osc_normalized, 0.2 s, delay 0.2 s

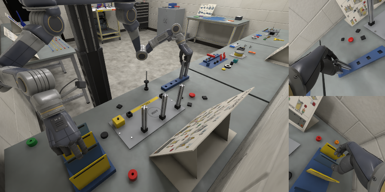R 553 -319 158, -1 0 -100, 100 0 -1, 34, tips 15 22 124, 23 71 126, 6 71 125, -10 40 66, -21 40 59. L 365 486 147, 0 0 -100, -100 -3 0, 3, tips 15 -34 124, 15 -61 125, 7 -43 71, -10 -40 63, -21 -39 57. Base. Camera 875 -306 568, -60 50 -63, 64 77 0

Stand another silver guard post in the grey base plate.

[0.000, 0.000, 0.000, 0.000, 0.000, 0.000, 0.29, 0.000, 0.000, 0.000, 0.000, 0.000, 0.000, 0.000, 0.000, 0.000, 0.000, 0.000, 0.000, 0.000, 0.000, 0.000, 0.001, -0.003, 0.095, 0.000, 0.000, 0.000, 1.00, 0.000, 0.000, 0.000, 0.000, 0.000, 0.000, 0.001, -0.001, -0.017, 0.001, 0.001, -0.017, -0.004, 0.000, -0.010, 0.000, 0.000, 0.000]
